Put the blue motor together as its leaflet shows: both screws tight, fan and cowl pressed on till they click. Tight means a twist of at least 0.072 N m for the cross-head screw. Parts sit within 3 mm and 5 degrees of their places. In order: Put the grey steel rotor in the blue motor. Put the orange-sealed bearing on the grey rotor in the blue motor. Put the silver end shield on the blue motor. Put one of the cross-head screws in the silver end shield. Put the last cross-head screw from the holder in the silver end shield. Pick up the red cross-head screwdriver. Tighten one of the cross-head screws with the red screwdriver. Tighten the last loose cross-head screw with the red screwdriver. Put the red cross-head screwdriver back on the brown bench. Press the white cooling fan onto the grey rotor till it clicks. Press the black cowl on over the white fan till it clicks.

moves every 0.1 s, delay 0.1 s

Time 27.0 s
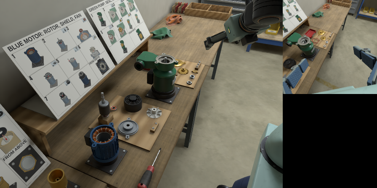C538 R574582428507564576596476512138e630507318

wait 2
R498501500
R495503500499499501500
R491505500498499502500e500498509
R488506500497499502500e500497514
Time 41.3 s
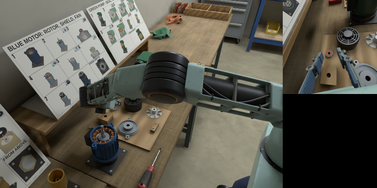C538 R465665443515570570598499479046e511567347

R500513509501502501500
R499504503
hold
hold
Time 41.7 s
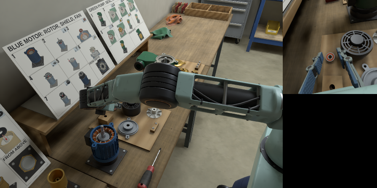C538 R465672448519570569597500474046e510576353

R499505500
R498510500500499500460
R499508500500499500460
R500502500500500500460
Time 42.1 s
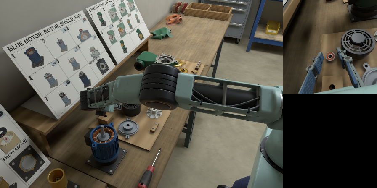C538 R465674448518570569597500475045e510578354

R500500500500500500463
hold
R500500500
R500498499
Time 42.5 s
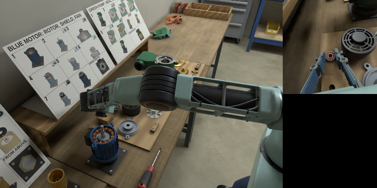C538 R465675448518570570597500475030e510578354

R500488494500499500500
R500476487500497500500
R501465473500494500500
R502460461500492500500e510453458
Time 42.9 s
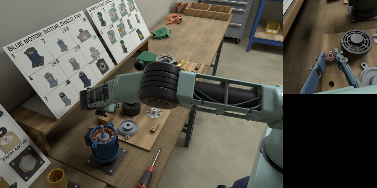C538 R465668444515570570598500479030e511567347

R503460454500490500500e515453454
R503462452500489499500e520455457
R503463451500488499500e525458459
R502464449500487499500
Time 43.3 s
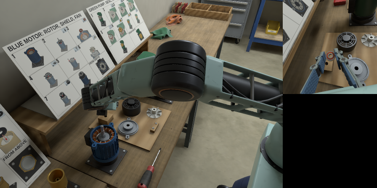C538 R466653427504570572600501493030e516551331

R503466449500487499500
R503467448500487499500
R503469446500487499500
R502472445500488500500
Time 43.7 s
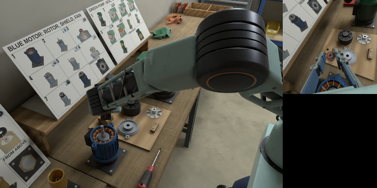C538 R467638405490570571599500514030e531534316

R502477444500489500500
R503483445501491499500e532484476
R502494453501493499500e522494478
R501505467500495500500e511501484
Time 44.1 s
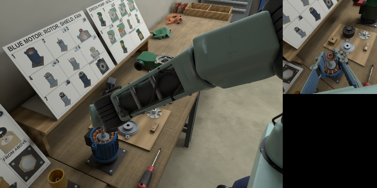C538 R469627380477570568595500531030e547523305

R500506484
R500502495
hold
hold
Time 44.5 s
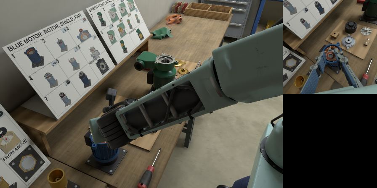C538 R469629371474570567593500536030e550524300

R496501512
R492503523
R492505523
R494505515
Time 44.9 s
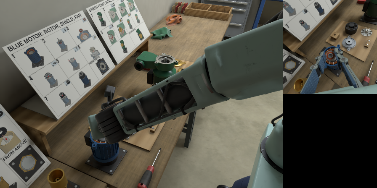C538 R467629376475570567594500535030e547524303

R497506507
R499509503
R500513500
R500516499
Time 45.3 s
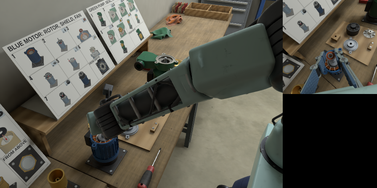C538 R466633381474570567593500535030e543528303

R500518500
R500518500
R500516499
R500512500
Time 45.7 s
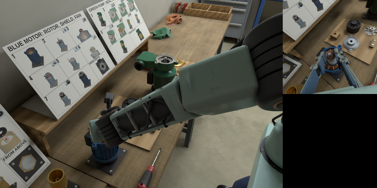C538 R466640380474570567594500535030e540532301

R500506500
hold
R500503500
hold
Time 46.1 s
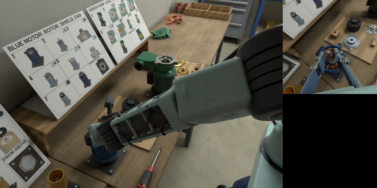C538 R466642380474569567594500535030e539534300

R500503500500500499517
hold
hold
hold
hold
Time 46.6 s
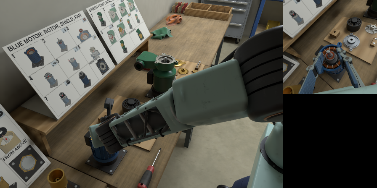C538 R466643380475570567594499535047e538535300

hold
R501485502499497500515
R503471507497493499500
R509466520495487498500
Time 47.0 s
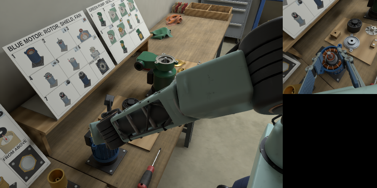C538 R466639381473570566592500539054e540532301

R515472532494483497500
R517486534494482496500
R516500533495483496500
R514508530495484496500
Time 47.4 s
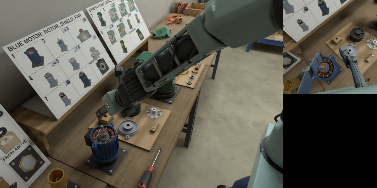C538 R472630393462577551580500560062e550515320

R512510525496486496500
R510511520497488497500
R508514515497489497500
R508515515497490497500
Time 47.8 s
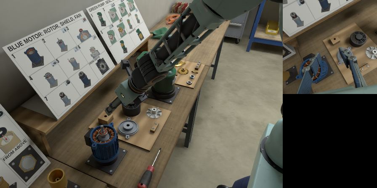C538 R477635403457582538566499575062e552511340

R508515516497490497500
R508518514497489496500
R507522514497488496500
R507525514497487496500
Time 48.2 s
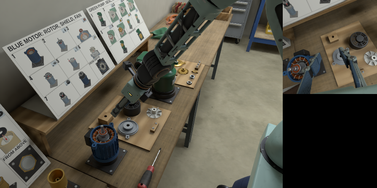C538 R480642410456585528553499585062e555512360

R507525513497487496500e518518562
R508533514497485495500e519528567
R508546513497482494500e520544576
R506545513498484495500e517546564
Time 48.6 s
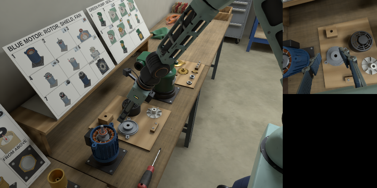C538 R483658416459590513529499596062e564525396

R504536508498488497500e510538542
R502521502499493498500e503522520
Re500508506
hold
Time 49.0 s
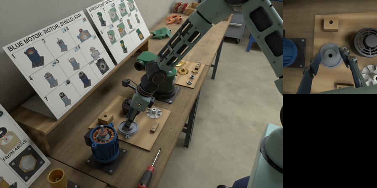C538 R484669418462592506518501598062e567536407

hold
R499505500
R498509500
R498507499
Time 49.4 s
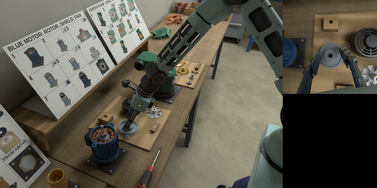C538 R484670418461592506518500598062e566537407

hold
R500500500
R500500500500500500460
R500500500500500500460
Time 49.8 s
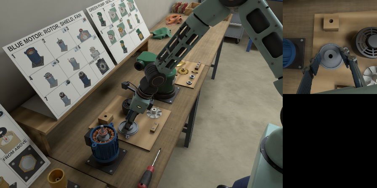C538 R483671418461592507518500598062e564537407

R500500500500500500460
R500500500500500500460
R500500500500499500490
R501500500500500500490
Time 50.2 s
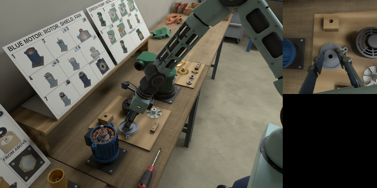C538 R483671418461592507518500598042e564537407

R501498500500500500490
R500486499500501500500
R499471499500503500500
R499457495500506500500
